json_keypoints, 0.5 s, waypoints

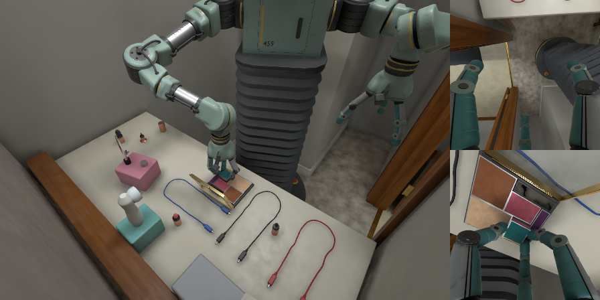R 424 -146 39, -1 -1 -100, -46 -89 1, 30, tips 0 -42 147, 12 7 146, -12 7 147. L 360 276 260, 0 0 -100, 0 -100 0, 142, tips 0 82 147, 71 -41 147, -71 -41 147. Base. Camera 950 4 652, -71 -18 -68, -22 97 -3
{"right": {"points": [425.0, -145.8, 159.0, 435.6, -124.2, 38.8, 412.7, -168.8, 39.2], "thumb": [0.0, -41.8, 147.1], "index": [11.7, 6.6, 146.4], "middle": [-12.2, 6.8, 146.5]}, "left": {"points": [359.9, 275.8, 379.7, 359.6, 194.6, 259.8, 359.6, 356.7, 259.6], "thumb": [0.0, 82.0, 146.6], "index": [71.1, -41.1, 146.5], "middle": [-71.1, -41.0, 146.5]}, "base": [0.0, 0.0, 0.000]}

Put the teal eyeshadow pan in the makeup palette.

{"right": {"points": [425.7, -144.8, 157.2, 436.0, -124.1, 37.1, 414.3, -166.2, 37.3], "thumb": [0.0, -38.9, 146.7], "index": [11.8, 4.6, 145.9], "middle": [-12.0, 5.6, 146.0]}, "left": {"points": [359.7, 275.7, 379.7, 359.5, 194.5, 259.9, 359.5, 356.6, 259.6]}, "base": [0.0, 0.1, 0.000]}
